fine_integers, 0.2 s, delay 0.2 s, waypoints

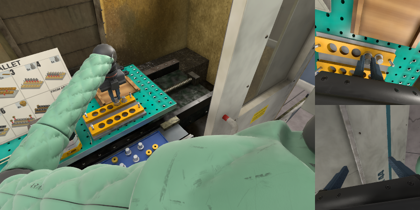R 240 -276 724, 81 8 -58, -57 -10 -81, 110. L 782 252 1018, 0 0 -100, 8 -100 0, 16. Base. Camera 135 370 1568, 64 -32 -70, -49 -87 -4
23965,-27552,72434,-17507,15212,-8205,11000,78176,25195,101776,-31357,-1289,51,1640,0,0,0

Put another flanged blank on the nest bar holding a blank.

23973,-27532,72432,-17530,15195,-8255,11000,78063,25172,100935,-31347,-1127,58,40,-3,2,4
